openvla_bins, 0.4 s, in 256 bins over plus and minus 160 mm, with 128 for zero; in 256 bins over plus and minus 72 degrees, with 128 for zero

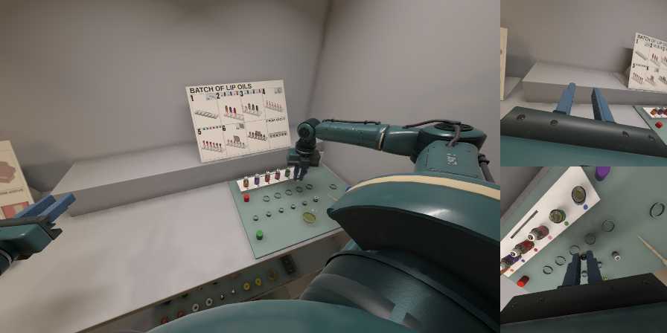R 195 43 676, 0 79 61, 100 5 -7, 12. L -435 77 377, -13 -49 86, 99 -8 10, 32. Base. Head -37 38. Camera 537, 0 -79 -61

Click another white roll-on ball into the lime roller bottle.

114 87 161 128 103 109 18 128 128 128 128 128 128 74 128 128 128 128 128
